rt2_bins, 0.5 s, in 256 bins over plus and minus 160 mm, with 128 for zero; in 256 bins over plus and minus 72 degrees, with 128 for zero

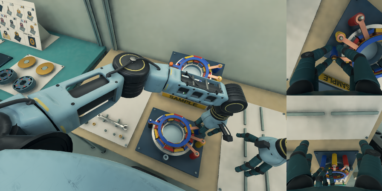R 351 -291 987, 0 26 -97, -100 1 0, 112, tips 19 -66 132, 19 66 131, -19 66 131, -19 -66 131. L 395 -147 976, -8 -4 -100, -50 87 0, 8, tips 18 12 131, 19 -12 131, -19 -12 131, -19 12 131. Base. Camera 119 23 1530, 51 21 -83, 38 -93 0

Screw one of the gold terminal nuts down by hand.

0 128 128 128 128 128 128 0 128 128 128 128 128 128 128 128 128 128 128 128 126 132 128 128 128 91 236 128 128 128 128 128 128 128 128 128 128 128 128 128 128 128
